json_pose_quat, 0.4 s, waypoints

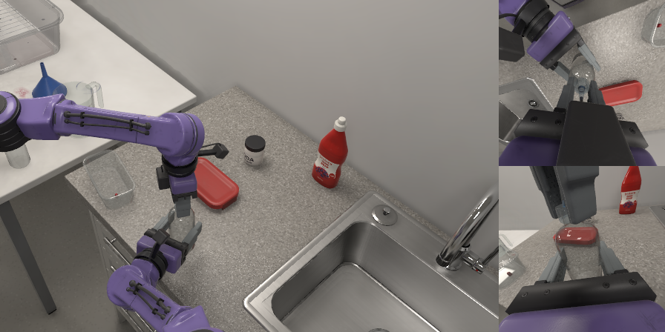R 582 -5 75, 92 36 -17, 37 -93 0, 60. L 573 -9 154, 0 0 -100, 47 88 0, 28. Camera 175 -523 975, 52 44 -73, 71 -70 8
{"right": {"position": [0.582, -0.005, 0.075], "rotation": [0.119, -0.750, -0.143, -0.634], "gripper": 0.060}, "left": {"position": [0.573, -0.009, 0.154], "rotation": [0.002, 0.242, 0.970, 0.000], "gripper": 0.028}}

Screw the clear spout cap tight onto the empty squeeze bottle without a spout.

{"right": {"rotation": [0.124, -0.750, -0.148, -0.633], "gripper": 0.050}, "left": {"position": [0.574, -0.009, 0.154], "rotation": [0.001, 0.360, 0.933, -0.001], "gripper": 0.020}}
